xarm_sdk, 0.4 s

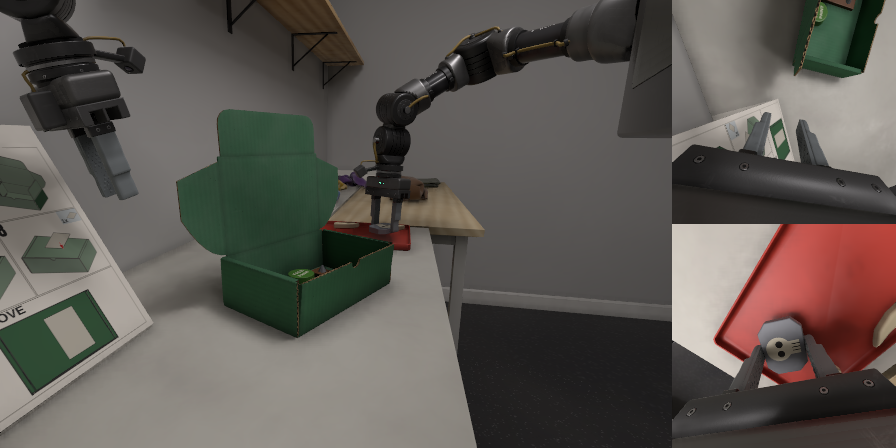R 563 -326 842, 1 8 -100, 94 -35 -2, 55. L 664 285 995, -7 -26 -96, -99 16 3, 36. Base. Camera 226 539 1052, 47 -85 -22, -87 -49 1
right.set_servo_cartesian([563.0, -326.2, 841.8, -179.0, -4.6, 69.5])
right.set_gripper_position(428)
left.set_servo_cartesian([664.0, 285.0, 995.4, 178.0, -15.8, -98.4])
left.set_gripper_position(281)
base.move(0.0, 0.0, 0.0)

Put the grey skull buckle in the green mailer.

right.set_servo_cartesian([542.7, -289.5, 895.5, -178.6, -4.7, 57.6])
right.set_gripper_position(382)
left.set_servo_cartesian([663.4, 285.4, 995.8, 178.1, -15.8, -98.4])
base.move(-0.1, 0.0, 0.0)
